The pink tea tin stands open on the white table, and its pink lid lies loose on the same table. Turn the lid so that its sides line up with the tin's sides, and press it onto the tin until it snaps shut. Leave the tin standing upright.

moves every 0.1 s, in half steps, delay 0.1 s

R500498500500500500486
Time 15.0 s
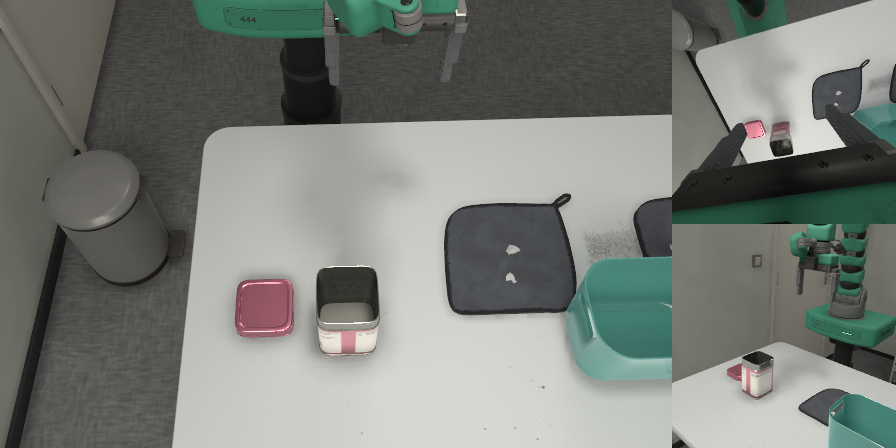C560 R513629371500600501600500503110e499536423

R495502498497510499500
R486512492493526498500
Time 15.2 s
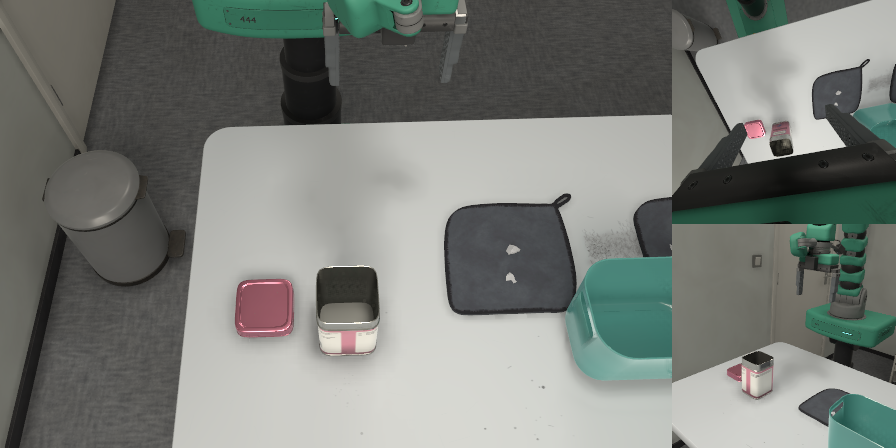C560 R513629371500600501600500502101e499536423

R475524484486548497500
R466532474479568495500
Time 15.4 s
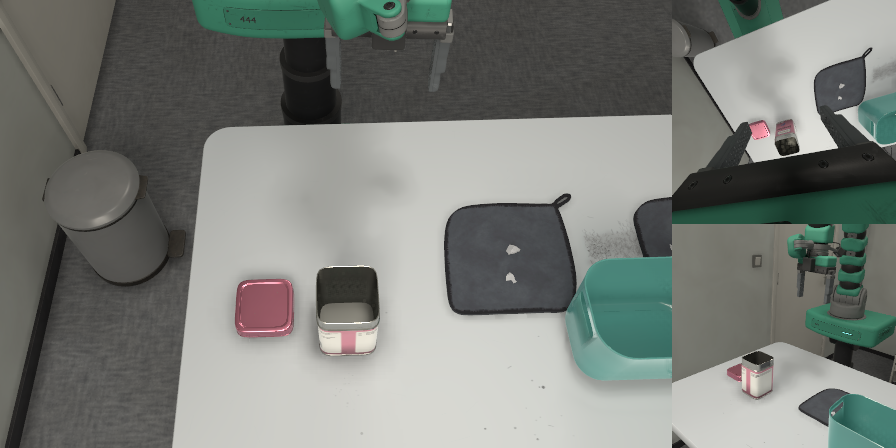C560 R511632370500600498599499490096e498536424

R461536472477578492500
R459540471478582487500
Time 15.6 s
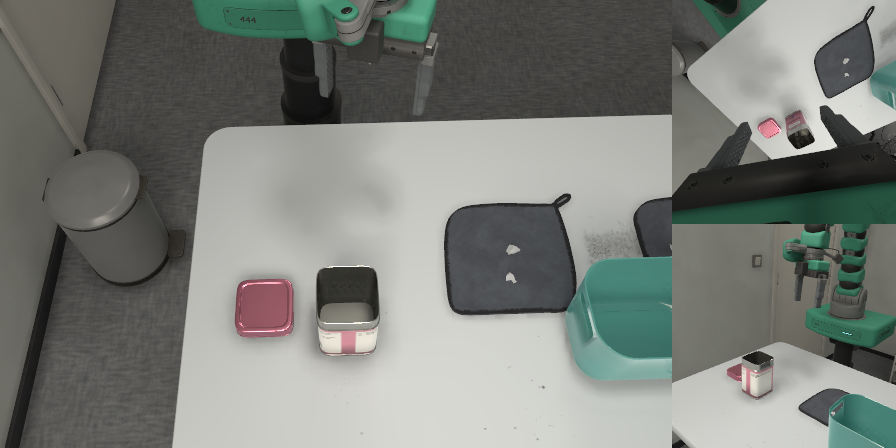C560 R507637366501599488590494457096e498538426

R461540470477580485500
R461540472476580482500
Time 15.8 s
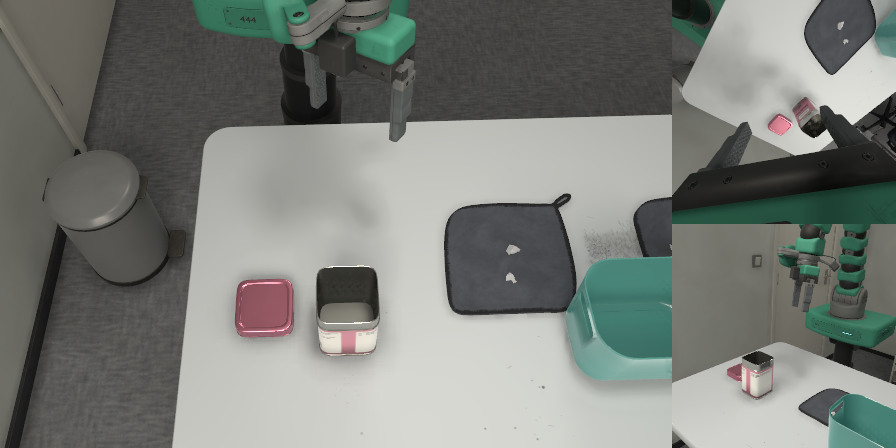C560 R504640364502598481578487438096e498539426

R463538471476578477500
R459540473477578475500
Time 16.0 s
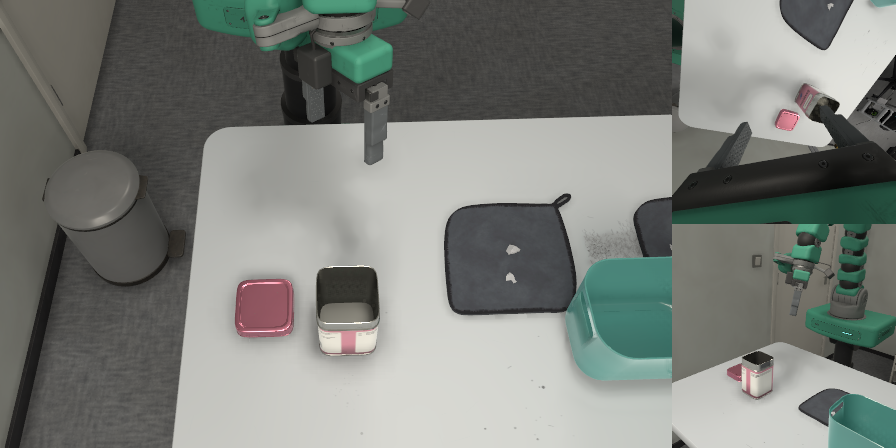C560 R500645361502596473556476420096e499542426

R463538471477578473500
R464538473478576470500
